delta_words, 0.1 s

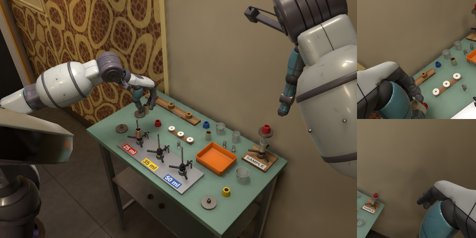R 261 389 550, 0 100 0, 75 0 66, 119, tips 21 -13 152, 30 130 154, 6 130 155. L -150 768 1021, 0 100 0, -75 1 -66, 17, tips 21 -38 153, 34 -73 155, 8 -76 155. Base. Camera 934, -1 63 77, 100 2 0

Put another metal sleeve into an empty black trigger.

Rt500500500 L right 21 up 17 near 50 tipaway 0 close 15t500494499i499503499m500502499 B500500500
